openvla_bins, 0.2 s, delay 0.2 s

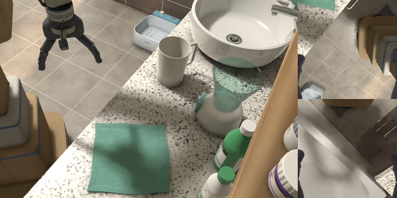R -549 36 626, -7 62 78, 97 -15 21, 126, tips 0 -74 146, 0 74 147. L -209 -98 742, -7 62 78, -97 15 -21, 126, tips 0 75 146, 0 -74 147. Camera 1583, 7 -62 -78

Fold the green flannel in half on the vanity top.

127 137 139 128 128 128 255 128 128 128 128 128 128 127 138 139 128 128 128 255 128 128 128 128 128 128
